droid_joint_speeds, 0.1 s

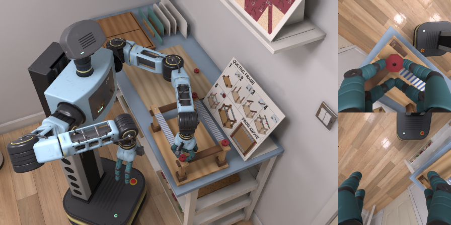R joints -12 125 34 123 128 -86 -44, 360 -252 1137, 0 0 -100, 0 100 0, 112, tips 19 -66 131, 19 66 131, -19 66 131, -19 -66 131. L joints 92 1 -87 65 91 -93 60, 503 -51 1005, 0 0 -100, -100 7 0, 23, tips 19 19 130, 19 -20 131, -19 -5 125, -19 5 126. Torso joints 711. Base. Camera 732 -858 2259, -23 61 -76, 93 36 1

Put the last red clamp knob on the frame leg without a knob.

[0.00, 0.00, 0.00, 0.00, 0.00, 0.00, 0.00, 0.00, 0.000, 0.000, 0.000, 0.000, 0.000, 0.000, 0.000, 0.000, 0.000, 0.000, 0.000, 0.000, -0.04, -0.17, 0.05, -0.36, -0.07, -0.03, -2.10, 0.93, 0.000, 0.003, 0.019, 0.000, -0.006, 0.028, 0.000, -0.024, 0.041, 0.000, 0.026, 0.042, 0.000, 0.000, 0.000, 0.00]
